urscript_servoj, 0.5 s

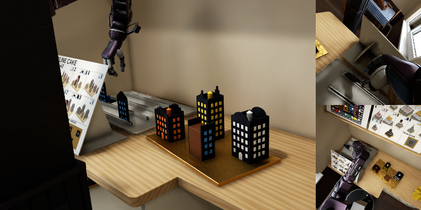R joints 36 118 -84 87 -36 64 48, 149 -557 209, -5 -24 -97, 18 95 -24, 22, tips 13 22 104, 20 57 105, 5 57 105, -8 34 55, -18 33 50. Torso joints 772. Base. Camera -807 323 486, 63 -71 -31, -76 -64 -8
servoj([0.6281, 2.0589, -1.4648, 1.5255, -0.6349, 1.1231, 0.8345])
rq_move(185)
set_thumb([0.013, 0.022, 0.104])
set_index([0.020, 0.057, 0.105])
set_middle([0.005, 0.057, 0.105])
set_ring([-0.008, 0.034, 0.055])
set_little([-0.018, 0.033, 0.050])
set_torso([0.772])
set_base([0.000, 0.000, 0.0000])

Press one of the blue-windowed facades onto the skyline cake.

servoj([0.6291, 2.0545, -1.4646, 1.5183, -0.6338, 1.1256, 0.8327])
set_thumb([0.012, 0.022, 0.104])
set_index([0.020, 0.056, 0.105])
set_middle([0.005, 0.056, 0.105])
set_base([-0.001, 0.000, -0.0021])
